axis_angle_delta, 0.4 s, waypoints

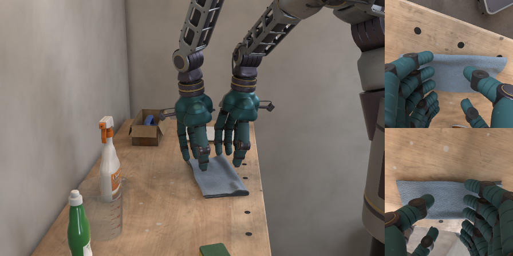R 358 -623 85, -12 2 -99, -45 -89 4, 65, tips 0 -48 232, 37 45 234, 0 45 234, -37 45 234. L 248 -569 86, 8 -8 -99, 46 89 -4, 64, tips 0 48 232, 37 -45 235, 0 -45 235, -37 -45 235. Camera 1315 471 699, -61 -72 -33, -76 65 0

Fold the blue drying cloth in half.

right position: -0.7 0.8 -4.5; rotation: -0.22 -0.19 -0.96 2.4; gripper: 6.5; thumb: 0.0 -0.1 0.0; index: 0.0 0.0 0.0; middle: 0.0 0.0 0.0; ring: 0.0 0.0 0.0
left position: 0.9 1.5 -4.7; rotation: 0.05 0.05 -1.00 1.8; gripper: 6.4; thumb: 0.0 0.0 0.0; index: 0.0 0.0 0.0; middle: 0.0 0.0 0.0; ring: 0.0 0.0 0.0
